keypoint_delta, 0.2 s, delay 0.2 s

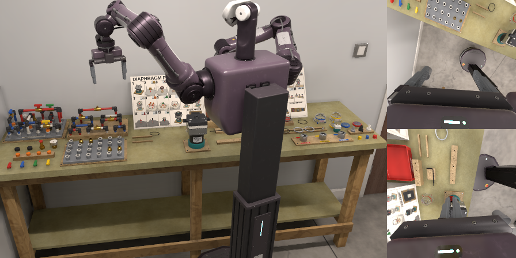R 137 819 1766, 0 100 0, 30 0 -95, 4. L -334 567 1439, 0 100 0, 91 0 41, 110. Base. Camera 1064, 0 49 87, 100 0 0

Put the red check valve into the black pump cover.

R410503472495500493503500507 L500500500 B500500500
